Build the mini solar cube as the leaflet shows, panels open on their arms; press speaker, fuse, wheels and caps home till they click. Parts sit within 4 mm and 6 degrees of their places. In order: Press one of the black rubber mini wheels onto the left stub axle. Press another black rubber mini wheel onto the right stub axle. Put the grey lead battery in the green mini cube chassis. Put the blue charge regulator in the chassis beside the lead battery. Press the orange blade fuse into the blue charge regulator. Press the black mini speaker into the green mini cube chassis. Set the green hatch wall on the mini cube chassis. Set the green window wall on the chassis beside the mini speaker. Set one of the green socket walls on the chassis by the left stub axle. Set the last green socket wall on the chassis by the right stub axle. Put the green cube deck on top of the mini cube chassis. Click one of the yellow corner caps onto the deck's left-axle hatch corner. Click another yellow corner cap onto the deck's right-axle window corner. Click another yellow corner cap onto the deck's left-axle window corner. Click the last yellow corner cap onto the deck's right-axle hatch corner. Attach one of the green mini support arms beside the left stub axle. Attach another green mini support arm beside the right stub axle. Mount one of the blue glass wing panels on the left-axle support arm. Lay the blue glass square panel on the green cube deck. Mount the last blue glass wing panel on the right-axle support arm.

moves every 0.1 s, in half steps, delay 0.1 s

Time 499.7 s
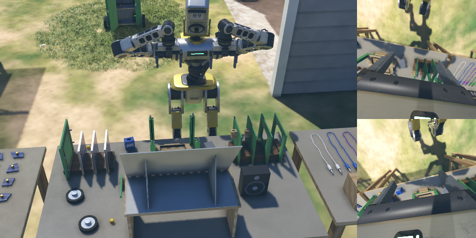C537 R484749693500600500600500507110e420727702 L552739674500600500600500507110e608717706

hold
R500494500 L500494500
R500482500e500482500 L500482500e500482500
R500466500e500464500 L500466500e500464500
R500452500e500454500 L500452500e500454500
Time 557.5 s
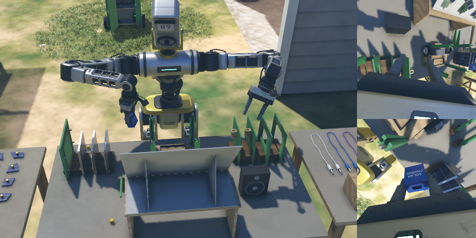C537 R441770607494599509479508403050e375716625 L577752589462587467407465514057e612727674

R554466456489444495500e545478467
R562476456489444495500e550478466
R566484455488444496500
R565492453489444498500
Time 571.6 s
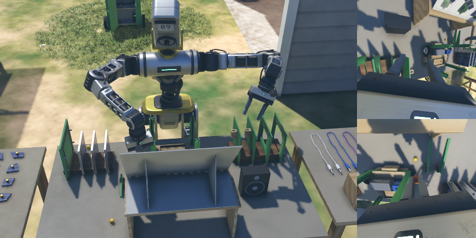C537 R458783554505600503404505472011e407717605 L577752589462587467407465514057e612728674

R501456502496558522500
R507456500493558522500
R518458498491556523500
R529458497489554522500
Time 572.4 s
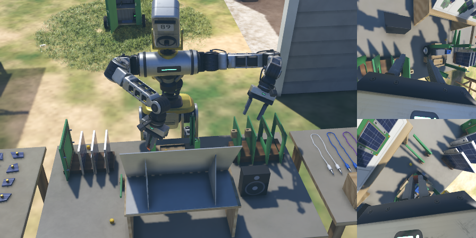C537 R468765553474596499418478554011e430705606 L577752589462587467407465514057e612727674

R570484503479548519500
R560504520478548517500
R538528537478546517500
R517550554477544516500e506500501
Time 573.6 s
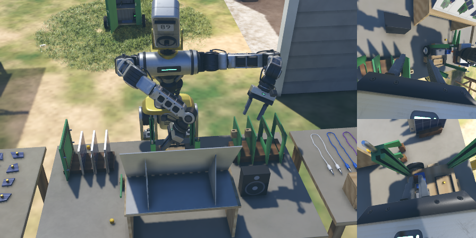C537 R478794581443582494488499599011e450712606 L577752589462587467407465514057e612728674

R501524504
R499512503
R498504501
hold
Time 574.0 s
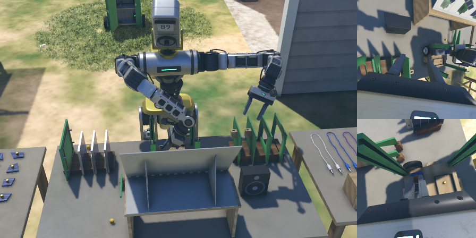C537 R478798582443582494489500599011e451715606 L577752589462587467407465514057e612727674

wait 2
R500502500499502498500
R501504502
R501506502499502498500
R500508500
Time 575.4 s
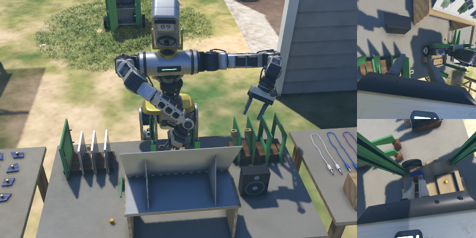C537 R478801582444582494490501600011e451718605 L577752589462587467407465514057e612727674

R500510500
R500516500
hold
hold
hold
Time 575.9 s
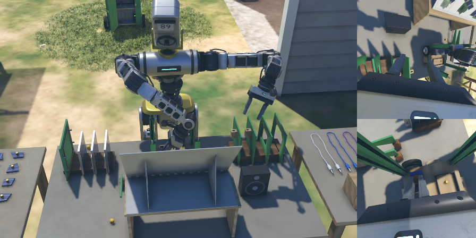C537 R478802582443582494491501600011e451719605 L577752589462587467407465514057e612727674

R501508502
R501500502
hold
hold
hold
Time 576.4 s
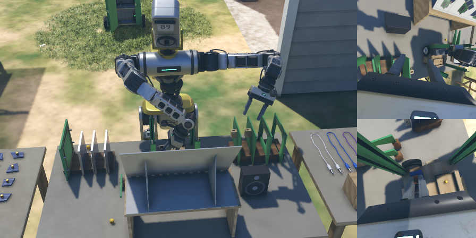C537 R478801582444582494490501600011e451718605 L577752589462587468407465514057e612727674

R500500500
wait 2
R500502500
R501502502500500500514
R501502502500500500513
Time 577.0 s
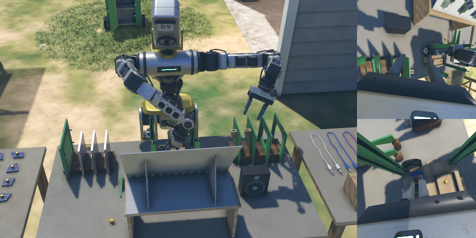C537 R478801582444583494490501600011e450718605 L577752589462587467407465514057e612727674

R500502500
hold
R499496498 L500502500500498500527
R500478500 L501506494506492501500
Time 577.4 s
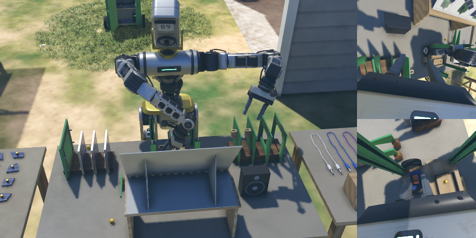C537 R478802582444583494490501600024e451719605 L577752589462587467407465514057e612727674

R498456501501500497500 L504514488511484502500
R491438504502500492500 L506520481516474501500
R480428506503500486500 L509526477518468502500
R467424513505498475500 L510532472524460503500
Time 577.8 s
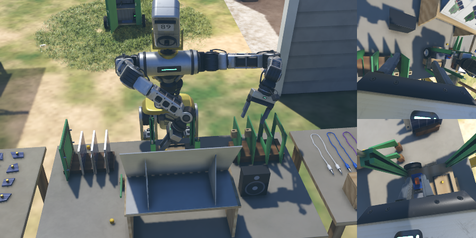C537 R477791583448585494490501600024e447712605 L578756586466589470407463497084e611727671

R454426517508498466500 L510536469526454502500e487484460
R445426516509498460500 L509538467524452500500e486484461
R443426512508498458500 L508536466524450500500
R441426506508498458500 L507538464523450499500
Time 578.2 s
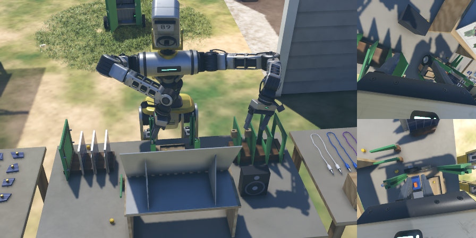C537 R466775586472596498488498599024e422700609 L580763579473594477415466459084e608724663

R440428497508498458500 L505538461521450498500
R440428490508498458500 L500540457521450498500
R441428487508498458500 L497542453519450496500
R440430483508498458500 L497544453518450495500
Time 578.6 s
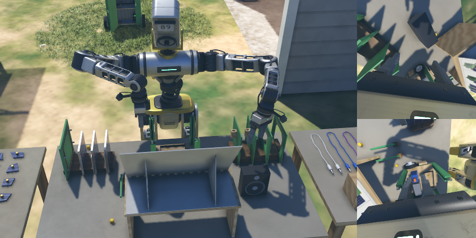C537 R454759585503600503486498599024e393700619 L581772570482597485437476426084e603723651

R439432481506498459500 L497544453515450494500
R436432481506498459500 L498544455515450494500
R434434485506498459500 L501544458514448493500
R436442491505498461500 L503540462513450491500
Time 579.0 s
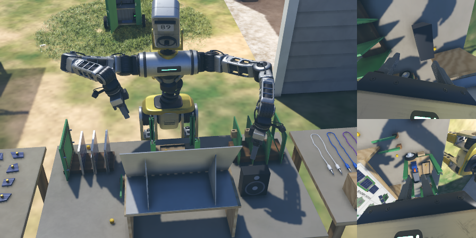C537 R442745582530595507484498599024e376707628 L581780561489599491465488407084e595724638

R437448497504498463500 L505536465510454490500
R447460500503498469500 L505530472509462492500
R457470500502498474500 L505524479505470494500
R470482501503500483500 L504516485504478495500
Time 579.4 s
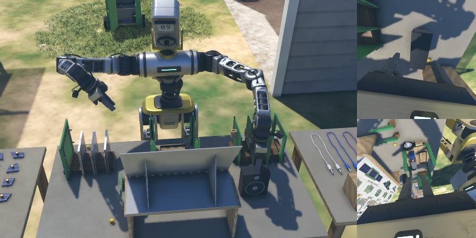C537 R427733581557581511481500598024e368714635 L581789553498600498501498400084e584727627

R479490502503500491500 L503510491502486496500
R488496501501500494500 L502506496502494499500
R496498501 L502504499500498500500
R498498501
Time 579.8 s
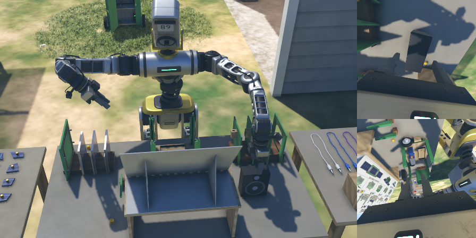C537 R423731581563577512481500598024e366716637 L582791552500600500510500401084e579729623

hold
L502500499
hold
hold
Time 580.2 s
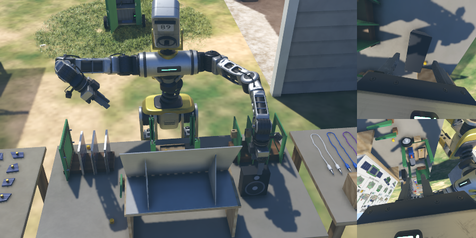C537 R423731581563577512481500598024e366716637 L582791551500600500510500401084e579729623

hold
L500524500502498499500
L500548500
L500558500
L502554499
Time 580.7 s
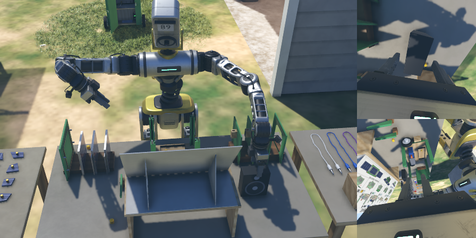C537 R423731581563577512481500598024e366716637 L582796551500600501511501401084e579732622

R500500500 L499546498
L499534498
L501518497
hold
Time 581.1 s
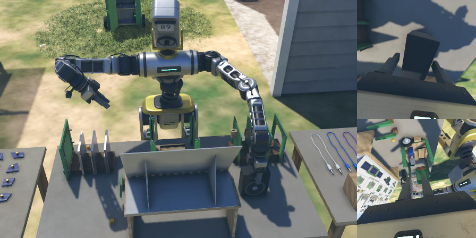C537 R423731581563577512481500598024e366716637 L582806551500600501511501401084e577737621

hold
hold
L500500500500500500460
L500500500500500500460
L500500500500500500463
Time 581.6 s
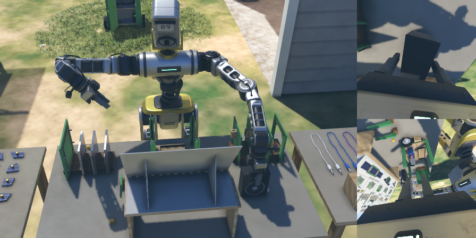C537 R423731581563577512481500598024e366716637 L582807551500600500511500401080e577738621

hold
hold
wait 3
L499478503500502500500
L498454504500504500500
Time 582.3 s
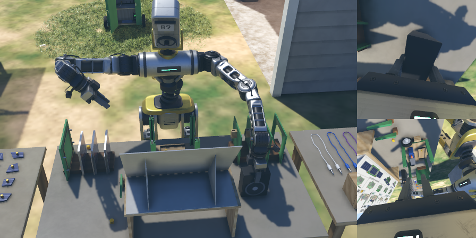C537 R423731581563577512481500598024e366716637 L582807551500600501511501401056e577738621

L495430506500512500500e513450513
L491414511500524500500e517446515
L487406513500536500500
L484408516500544500500
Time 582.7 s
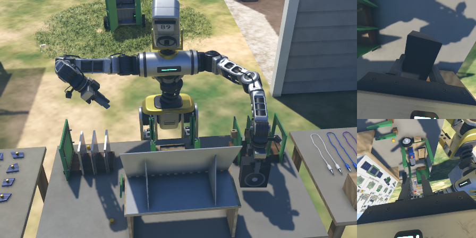C537 R423731581563577512481500598024e366716637 L581791553501600500497500400056e580729624

L480408516500548500500
L475410520501550502500
L469414521501550502500
L461420521498550501500
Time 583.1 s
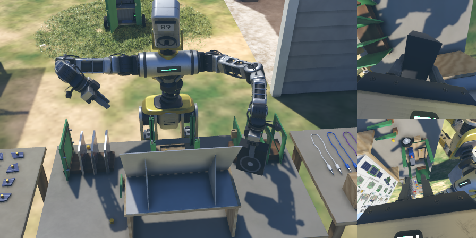C537 R423731581563577512481500598024e366716637 L576772557500600501462501408056e583720628

L454424522498552501500
L449430521500552500500
L439434520500550500500
L431438523500550500500
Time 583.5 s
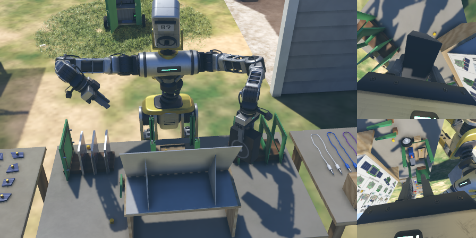C537 R423731581563577512481500598024e366716637 L568759561500600500433500426056e583712630

L426444526500550500500
L422450527500550500500
L420452525501550502500e473468496
L419454524501550502500e469472494
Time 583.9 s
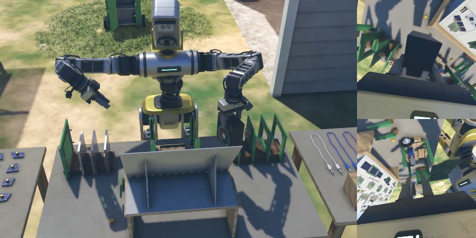C537 R423731581563577512481500598024e366716637 L549745567500600500408500461056e580707631

L419454524500550500500e467476491
L419456524500548500500e464478490
L419454526500548500500
L419456526500550500500
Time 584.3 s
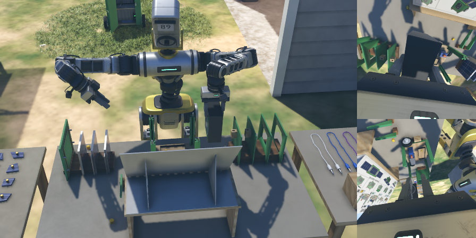C537 R423731581563577512481500598024e366716637 L534737571500600500400500493056e573701629

L420460525500550500500
L423470526500552500500e456478496
L427488531501554502500e465476502
L431504537501552502500
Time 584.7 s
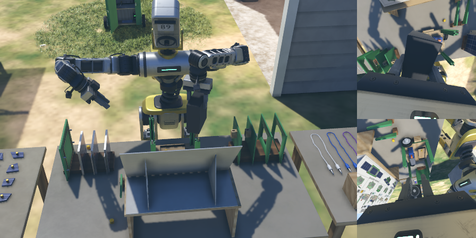C537 R423731581563577512481500598024e366716637 L515729577500600500407500536056e563696627

L439526539500552500500
L448550541500552500500
L458570541500550500500
L468580541501546502500
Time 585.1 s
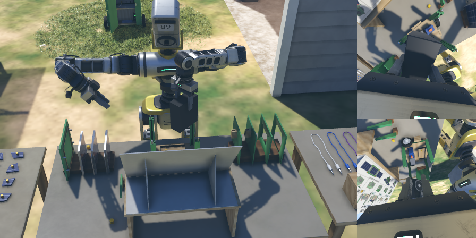C537 R423731581563577512481500598024e366716637 L502737586500600500428500569056e560696626

L473588542501544502500
L476592543500542500500
L476594543500542500500
L478592542500540500500
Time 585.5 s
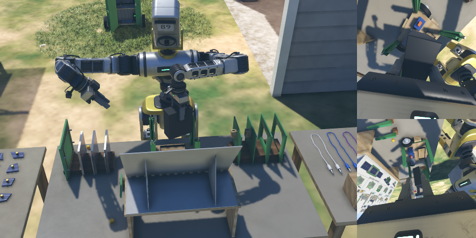C537 R423731581563577512481500598024e366716637 L496757595500600500455500589056e563704622

L479590541500538500500
L482588537503536501500
L483582528503530501500
L487570521500520500500
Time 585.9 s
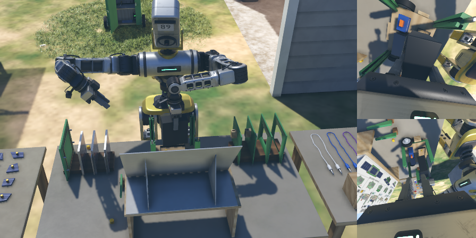C537 R423731581563577512481500598024e366716637 L492778603500600501482499598056e562714618

L492550513500512500500
L496532505
L498516501
L498506501
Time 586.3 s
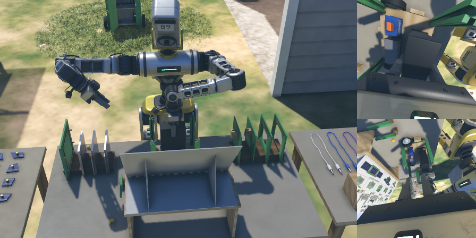C537 R423731581563577512481500598024e366716637 L490788605500600500489500599056e560720616

hold
L500498500
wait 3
L501500502
L503500501500502500500
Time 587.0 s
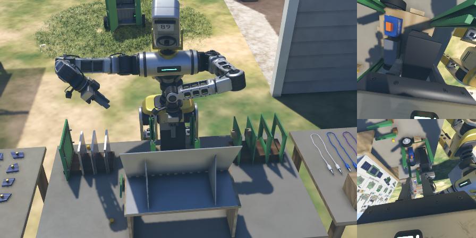C537 R423731581563577512481500598024e366716637 L490789605500600500489500599056e560721615

L503502501
L502506499
L500510500
L498512501
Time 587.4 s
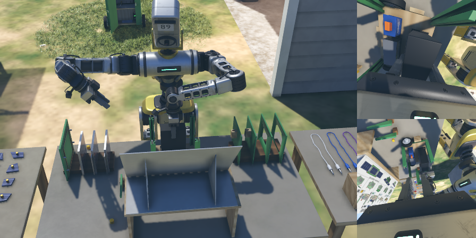C537 R423731581563577512481500598024e366716637 L490790605500600500490500599056e561722615

L498512501
L500512500
hold
hold
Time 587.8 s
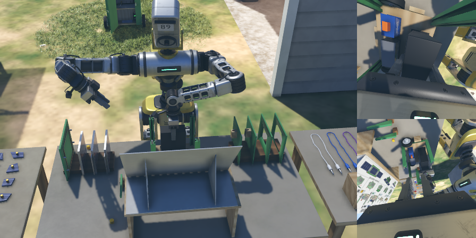C537 R423731581563577512481500598024e366716637 L490793605500600501490499599056e560723615

hold
L500504500
L500510500
L500512500
L502514499
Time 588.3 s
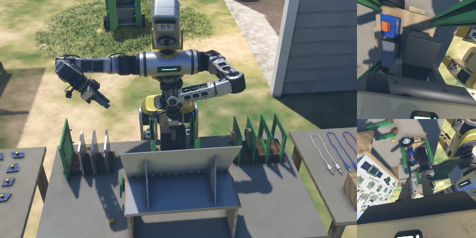C537 R423731581563577512481500598024e366716637 L490793606500600500490500599056e560724615

hold
L502516499
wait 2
L502506499
L502498499
L502496499
hold
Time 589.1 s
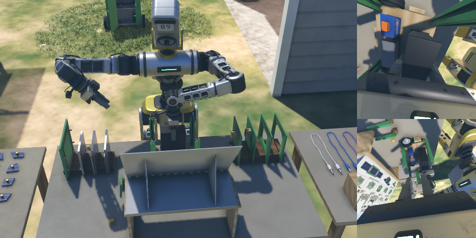C537 R423731581563577512481500598024e366716637 L490793606500600500490500599056e560724615

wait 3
L502498499
L502502499500500500514
L502502499500500500512
hold
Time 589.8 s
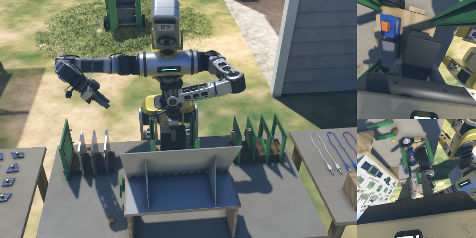C537 R423731581563577512481500598024e366716637 L490793605500600500490500599069e560724615

hold
R498500501499498498500 L500496500
R494502499493490497500 L499476503
R486506497486482497500 L499452503
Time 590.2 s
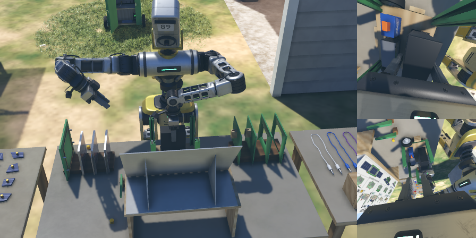C537 R423731581563577512481501598024e366716637 L490793605500600500490500599068e560724615

R481514494478474496500 L502432499
R479520490472466495500 L509422496499498498500
R478526489467460494500 L528420488499492498500
R479532487464456493500e497510502 L551426482500486500500
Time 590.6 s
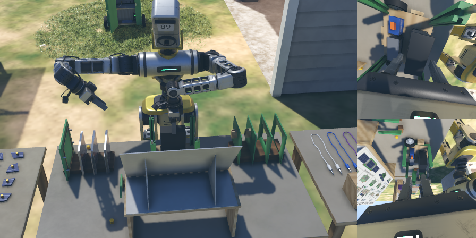C537 R419734579563577512463516591024e365718637 L491780605500600500489500599068e562717617

R482532488462456494500 L577436481503478501500
R486528490462456494500 L595448483502472499462e576478547
R487528492464454493500 L605464491500466500500
R486528493463454492500 L608478502500462500500
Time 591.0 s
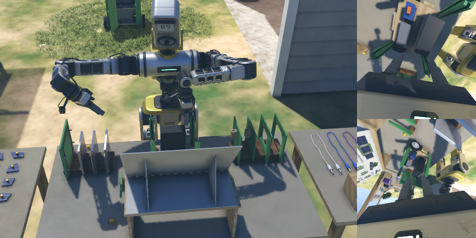C537 R415740577563577512438541567024e365720637 L506766601500600500474500597054e575711625

R488526493461454493500 L606492510502460499500
R490524492462456494500 L607502514501458497500
R493524493464456493500 L604510518501458497500
R494524495467458494500 L598514520500458500500e561520575
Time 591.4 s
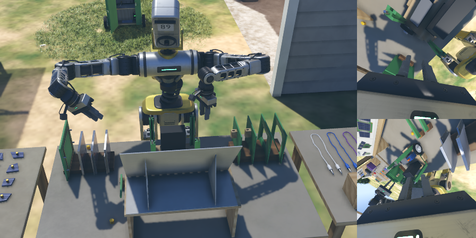C537 R412746575563577512424558528024e364723637 L530763603500600500447500585030e592714639

R492520496469464494500 L597512521500458500500
R493514497475472495500 L599510524501456497500
R496510498483480497500 L600512526502456499500
R497508499489488498500 L601514523500458500500
